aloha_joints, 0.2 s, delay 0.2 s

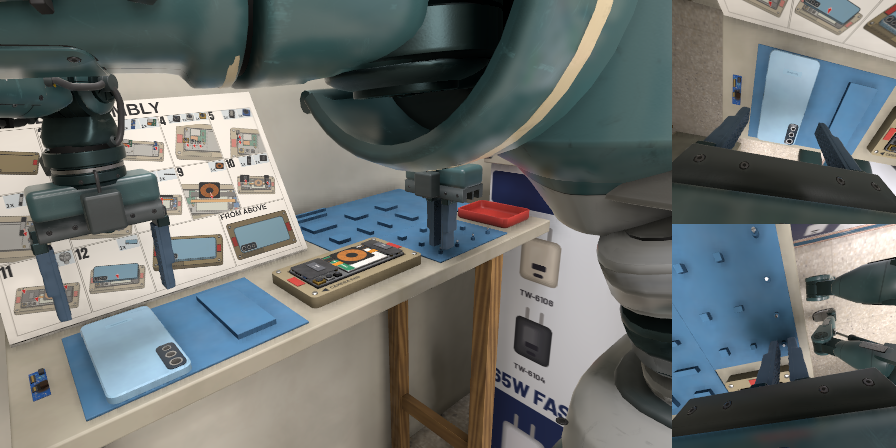R joints 74 40 -91 130 -107 89 0, 305 -111 24, -1 0 -100, -100 -2 1, 12. L joints 86 79 -92 122 -94 86 43, 362 341 74, 0 0 -100, 1 -100 0, 92. Torso joints 380. Base. Camera -116 395 271, 77 -56 -31, -60 -80 -6
[1.502, 1.377, -1.602, 2.125, -1.638, 1.495, 0.758, 0.83, 1.287, 0.695, -1.591, 2.273, -1.862, 1.555, -0.004, 0.11, 0.380, 0.000, 0.000, 0.000]

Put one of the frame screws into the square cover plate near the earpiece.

[1.502, 1.377, -1.602, 2.125, -1.638, 1.495, 0.758, 0.83, 1.281, 0.691, -1.596, 2.267, -1.871, 1.551, -0.004, 0.11, 0.380, 0.000, 0.000, 0.000]
